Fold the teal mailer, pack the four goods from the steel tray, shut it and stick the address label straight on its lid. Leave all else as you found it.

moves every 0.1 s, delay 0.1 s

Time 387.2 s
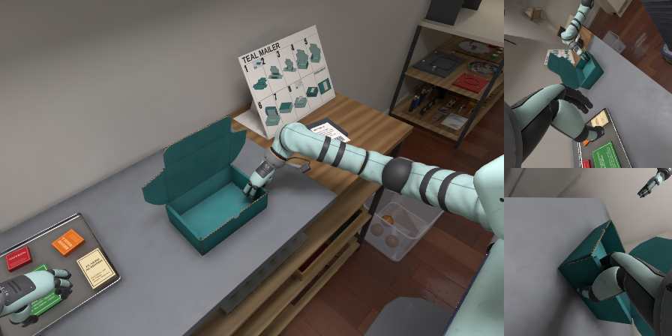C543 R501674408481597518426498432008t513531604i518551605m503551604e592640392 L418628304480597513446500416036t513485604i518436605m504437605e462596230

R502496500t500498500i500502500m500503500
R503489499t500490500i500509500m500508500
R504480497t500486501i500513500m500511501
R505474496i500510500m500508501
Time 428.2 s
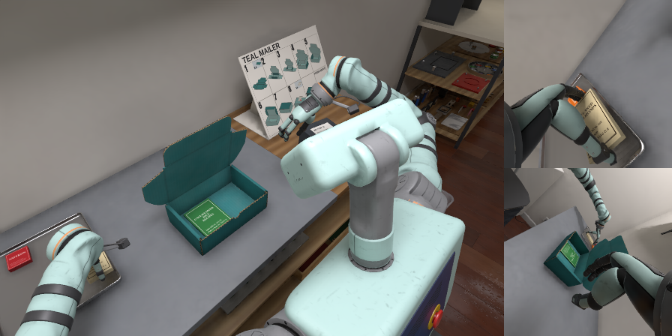C543 R526633423474596514419486443036t512515604i517564605m504564605e616633434 L407669350496600499560502420081t513518599i518407602m504407603e431629257

L515489498500512500500
L516490498500512500500
L516490498500512500500
L517490499500512500500
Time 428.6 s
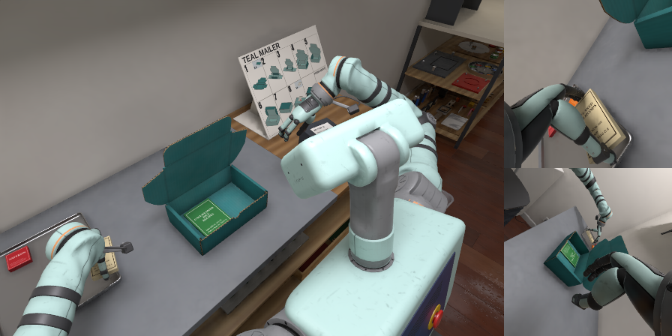C543 R526633423474596514419486443036t512515604i517564605m504564605e616633434 L413665349495600500545502411081t513518599i518407602m504407604e431627255

L518491499500513500500
L518491498500514500500
L518490498500514500500
L519491500500514500500
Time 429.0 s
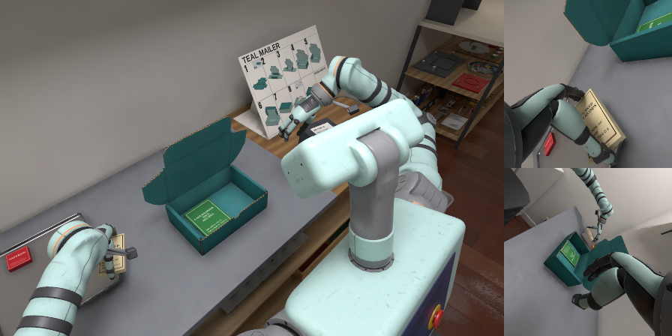C543 R526633423474596514419486443036t512515604i517564605m504564605e616633434 L421661349494600501526502404081t513518599i518407602m504407604e432625253

L519491501500514500500
L518492502500514499500
L519493503500515500500
L520494504500515500500t500496501m500501500
